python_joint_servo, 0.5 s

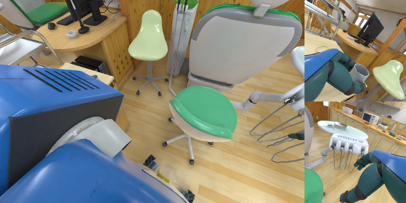R joints 59 77 -50 140 50 -95 129, 499 -212 968, 30 27 -91, 67 -74 0, 80, tips 15 -1 124, 21 94 125, 4 95 125. L joints -44 16 38 113 24 -10 96, 277 632 803, 96 4 -28, 4 -100 0, 32, tips 15 -21 124, 21 -67 125, 4 -69 125. Torso joints 530. Base. Head 41 54. Camera 105 49 1311, 44 38 -81, 66 -75 0
right.servo_j([1.026, 1.349, -0.878, 2.450, 0.881, -1.666, 2.244])
right.gripper.move(0.080)
right.move_thumb(0.015, -0.001, 0.124)
right.move_index(0.021, 0.094, 0.125)
right.move_middle(0.004, 0.095, 0.125)
left.servo_j([-0.766, 0.284, 0.659, 1.972, 0.416, -0.180, 1.676])
left.gripper.move(0.032)
left.move_thumb(0.015, -0.021, 0.124)
left.move_index(0.021, -0.067, 0.125)
left.move_middle(0.004, -0.069, 0.125)
torso.move(0.530)
base.move(0.000, 0.000, 0.000)
head.move(0.720, 0.950)

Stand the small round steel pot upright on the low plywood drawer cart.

right.servo_j([1.026, 1.350, -0.878, 2.452, 0.880, -1.666, 2.246])
right.move_index(0.021, 0.095, 0.125)
right.move_middle(0.004, 0.094, 0.125)
left.servo_j([-0.765, 0.282, 0.660, 1.972, 0.415, -0.180, 1.676])
left.gripper.move(0.018)
left.move_thumb(0.015, -0.034, 0.121)
left.move_index(0.021, -0.060, 0.124)
left.move_middle(0.004, -0.063, 0.123)
base.move(-0.011, -0.016, 0.220)
